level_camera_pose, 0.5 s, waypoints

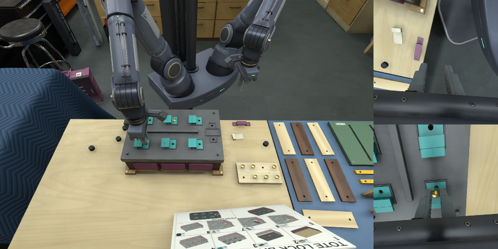R -164 597 374, 0 100 0, -2 0 -100, 14. L 235 568 620, 0 100 0, -15 0 99, 30. Base. Camera 770, -1 81 59, 100 1 0
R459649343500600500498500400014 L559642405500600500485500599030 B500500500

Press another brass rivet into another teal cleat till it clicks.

R459652343500600500498500400009
